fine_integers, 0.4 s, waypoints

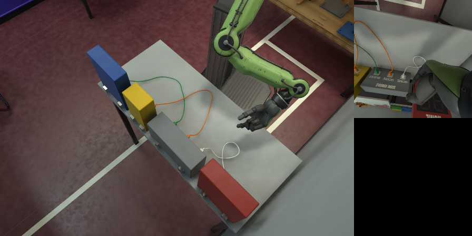R 234 -597 170, -57 -82 3, 19 -17 -97, 16, tips 15 25 125, 15 69 126, 6 44 74, -10 40 66. Camera 293 -1042 1029, -27 34 -90, 82 57 -3
23383,-59707,16959,-8424,-18415,20643,1590,1511,2523,12451,1521,6859,12568,641,4368,7403,-995,3991,6586

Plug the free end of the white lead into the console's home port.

23546,-58793,18369,-8324,-18477,21002,1581,1498,2533,12450,1506,6826,12565,637,4378,7424,-992,3990,6595
